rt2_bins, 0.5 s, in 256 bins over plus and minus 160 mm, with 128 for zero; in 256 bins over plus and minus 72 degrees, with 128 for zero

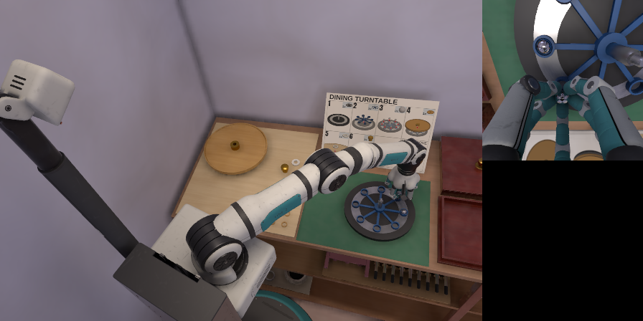R 696 -324 59, -1 1 -100, 63 78 0, 15, tips 0 -16 145, 15 -5 145, 9 12 145, -9 12 145, -15 -5 145. Base. Camera -185 -410 1352, 45 44 -78, 52 -84 -17

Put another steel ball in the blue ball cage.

0 129 127 118 128 128 128 255 128 128 128 128 128 128 128 128 128 128 128 128 128 128 128 128 128 128
